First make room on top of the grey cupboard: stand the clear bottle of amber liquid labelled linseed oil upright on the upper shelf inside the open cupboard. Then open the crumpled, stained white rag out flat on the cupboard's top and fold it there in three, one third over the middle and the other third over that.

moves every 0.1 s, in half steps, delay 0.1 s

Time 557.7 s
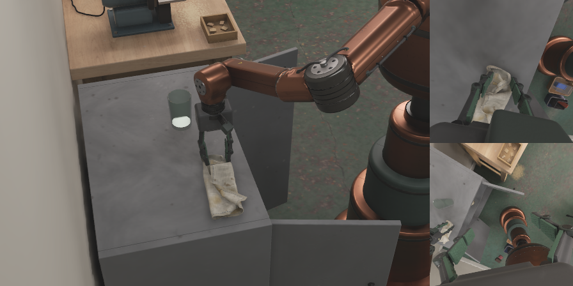C542 R543713702500600500553500585138e606666759 L495813589502600501598498519051e561714539

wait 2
L502494501
L502482501
L500464500501498498500
L500452500500494500500
L500454500500482500500
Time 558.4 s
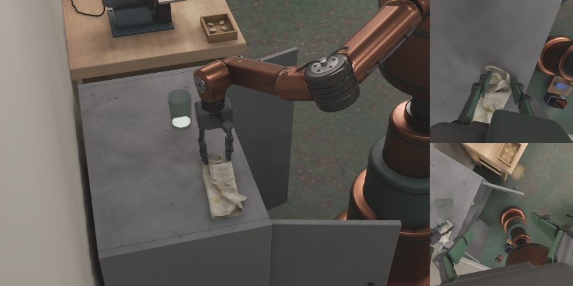C542 R543713702500600500553500585138e606666759 L495810588503600501598497520052e561711538

L503466499500470500493
L500476496498460499500
L500482496499458502489
L498484496499458502500
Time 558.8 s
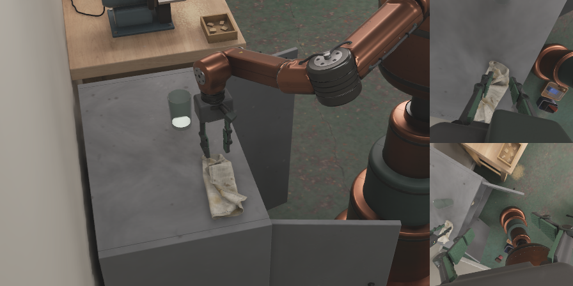C542 R543713702500600500553500585138e606666759 L495804588503600501593497537044e562707537

L499486494499458502493
L499486494500458500500
L499488494500460500494
L497490493499460502500
